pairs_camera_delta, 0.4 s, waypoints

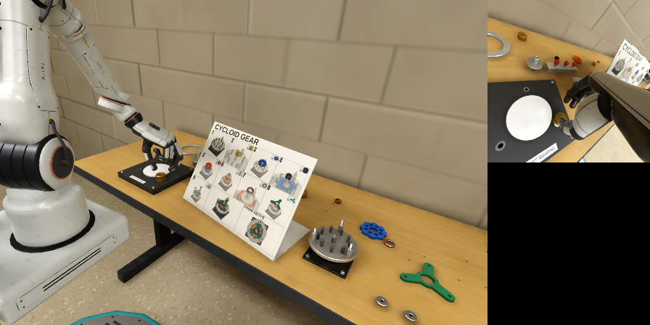R -312 13 1058, -5 90 43, 99 -2 16, 42, tips 22 36 176, 33 101 177, 8 98 177, -14 57 91, -30 56 82. Base. Camera 565, 5 -90 -43

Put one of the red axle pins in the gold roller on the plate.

position x=+123 y=-51 z=+71 rotation rx=+0.3 ry=-5.0 rz=-2.5 grip=+3 thumb thumb_x=-1 thumb_y=-2 thumb_z=+1 index index_x=+0 index_y=-1 index_z=+1 middle middle_x=+0 middle_y=+3 middle_z=+1 ring ring_x=+0 ring_y=+0 ring_z=+3 little little_x=+0 little_y=-1 little_z=+2 | base forward=+0 left=+0 turn_left=+0.0
